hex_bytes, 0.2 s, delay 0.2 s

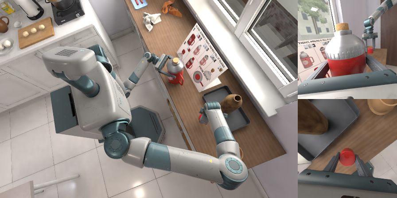R 222 1087 215, 0 100 0, -49 0 -87, 59. L 70 1007 561, 86 0 -50, -50 0 -86, 118. Base. Camera 1174, -14 94 32, 99 15 0

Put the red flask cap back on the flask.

7317636578008008009CA800800800800800800281800800800
